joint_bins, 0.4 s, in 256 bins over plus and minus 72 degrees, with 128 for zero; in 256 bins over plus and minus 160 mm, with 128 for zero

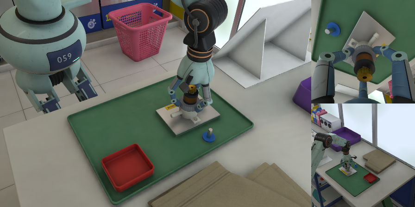R joints -5 44 78 -1 49 -159, 574 53 61, -1 0 -100, -97 26 1, 50, tips 0 -31 146, 31 16 145, -29 17 145. Torso joints 254. Camera 822 -419 531, -46 58 -68, 77 64 3

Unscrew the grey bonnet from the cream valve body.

128 128 128 128 128 116 64 128 128 128 128 128 128 128 128 128 128
